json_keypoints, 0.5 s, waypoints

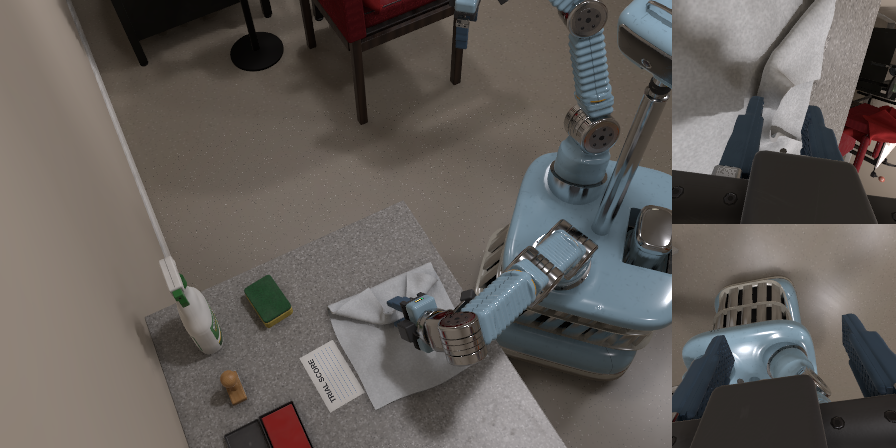R 424 -202 961, 0 0 -100, 0 -100 0, 94. L 358 604 960, 62 -38 -69, 47 -53 71, 35. Camera 166 1154 2188, 26 -48 -84, -94 -34 -10
{"right": {"points": [424.6, -202.0, 1081.2, 424.4, -145.1, 961.1, 424.4, -259.1, 961.2]}, "left": {"points": [284.2, 649.0, 1043.1, 371.3, 589.5, 979.7, 345.6, 618.4, 940.9]}}

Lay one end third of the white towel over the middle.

{"right": {"points": [424.5, -201.8, 1081.2, 424.5, -144.8, 961.2, 424.5, -258.8, 961.2]}, "left": {"points": [284.4, 649.7, 1042.7, 371.5, 589.8, 979.7, 345.7, 618.5, 940.6]}}
